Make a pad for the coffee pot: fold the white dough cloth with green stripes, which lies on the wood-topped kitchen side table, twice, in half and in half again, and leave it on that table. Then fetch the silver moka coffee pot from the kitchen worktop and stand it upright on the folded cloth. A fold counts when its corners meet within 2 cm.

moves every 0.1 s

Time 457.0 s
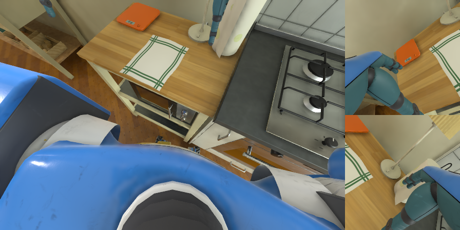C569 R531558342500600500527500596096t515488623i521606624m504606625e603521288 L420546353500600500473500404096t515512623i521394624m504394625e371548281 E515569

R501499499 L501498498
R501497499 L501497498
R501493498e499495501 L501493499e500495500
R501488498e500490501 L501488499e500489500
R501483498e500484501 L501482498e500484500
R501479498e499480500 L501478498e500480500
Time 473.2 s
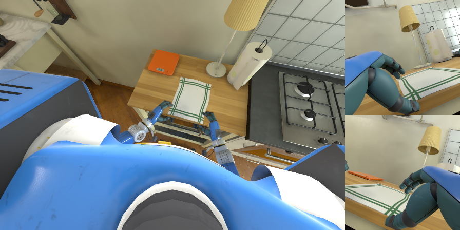C569 R542658299459561568519433572066t515506624i521588626m504587625e567610176 L494658313569561538481567428066t515494625i521413625m504412625e400608231 E515569

R493527502 L506527498508501497500
R496528500503500500500 L504527498
R498523499 L502523498
R499518497 L501517497
R498509491 L498509490
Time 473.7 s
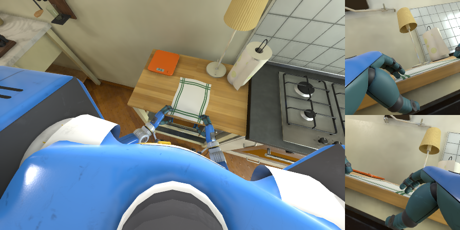C569 R540670299460558571519429568067t515506624i521588626m504589625e560615182 L495670313571558541482571432067t515494625i521413625m504411625e403612238 E515569

R497503483 L495503483
R496501480e492494486 L494501479
R496500483m499495500 L495500481
R497500490m499494500 L497500487m499505500
Rm499493500 Lm499506500
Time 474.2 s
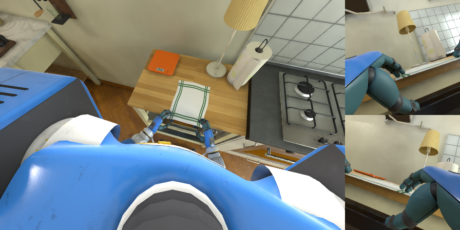C569 R538670293460558571519429568069t515506624i521588626m504591626e557612178 L493670305570558541481571432068t515494625i521413625m504409625e402610234 E515569

R500501499 Lm499507500
R501501499m500492499
Rm500492499 Lm500507500
R501497501503500499500m500491499 L500497501503500499500m500507500
R502490504510500497500 L501489505510500497500m500508500e501502509
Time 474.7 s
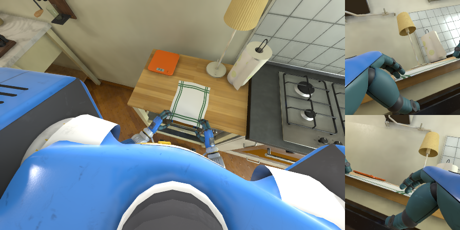C569 R538669293460556573518427566066t515506624i521588626m504586625e556612178 L493669306571556543482573434066t515494625i521413625m504413625e402610234 E515569

R502485507516500495500m500493500 L502484507516500496500
R501483507519500495500m500501500 L502483508519500495500m500499500
R501487505516500496500t500512500i500489500m500489501e499507511 L501488504516500496500t500489500i500512500m500511500
R501492502m500488501 L501492501m500512500
R501496500t500511500i500489500m500488500 L500495499502500499500t500489500i500512500m500512500
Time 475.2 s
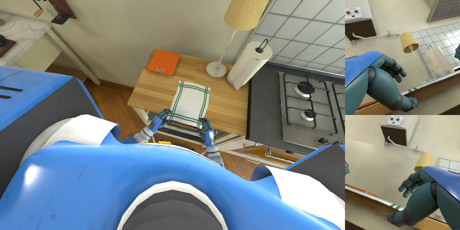C569 R539662296463540584513413547045t515515624i521578626m504573626e555615182 L494662308574540554487587453046t515485625i521423625m504426625e404612237 E515569

Rt500510500i500487500m500487500 L500497499t500490500i500512500m500513500
Rt500510500i500487500m500489500 Lt500490500i500512500m500512500
Rt500510500i500486500m500495500 Lt500490500i500512500m500506500
Rt500511500i500493500m500496500 Lt500489500i500506500m500505500
Rt500501499i500497499m500497499 Lt500495500i500505500
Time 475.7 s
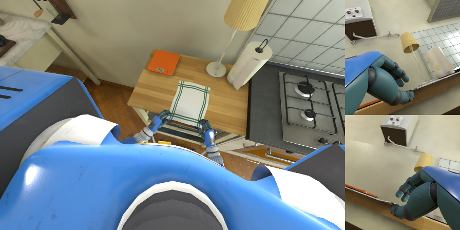C569 R539662296463540584513413547018t515529625i521562626m504562626e555615182 L494662308574540554487587453019t515471625i521437626m504438626e404612237 E515569

R500499499t501504499i499495499m500494499 Lt500495500i500506500m500506500
Rt500504500i500494500m500494500 Lt500494500i500506500m500506500
Rt500503500i500496500 Li500506500m500506500
Rt500503500i500495500m500495500 Lt500494500i500506500m500506500
Rt500504500i500494500m500495500 Lt500494499i500506499m500506499
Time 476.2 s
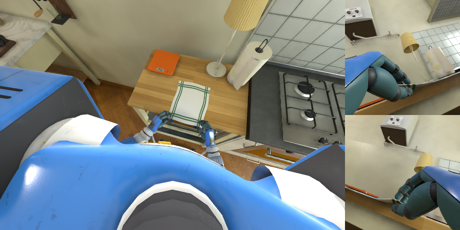C569 R539662296463540584513413547008t515533624i521556626m504554625e555615182 L494662308574540554487587453003t515464625i521446626m504447626e404612238 E515569

Rm500495500 Lt500494499i500507499m500506499
Rt500504500i500494499m500495500 Lt500494500i500506499m500506500
Rt500504500i500494498m500494499 Li500505499
Rt500505500 Lt500495499i500503499m500503499
Rt500506500m500496499 Lt501488496i499507497m501506496
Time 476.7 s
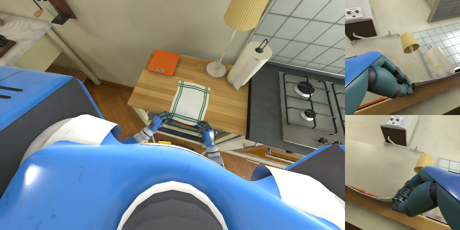C569 R539662296463540584513413547000t515535625i522550625m504550626e555615182 L494662308574540554487587453000t515463626i521450626m504449627e404612238 E515569

Rt500506498i499498499 Lt502483494i499510496m501508496
Rt501511496i499494498m501494497 Lt502482494i499511496m501509496
Rt501517494i498490496m501492496
Li498509496
hold
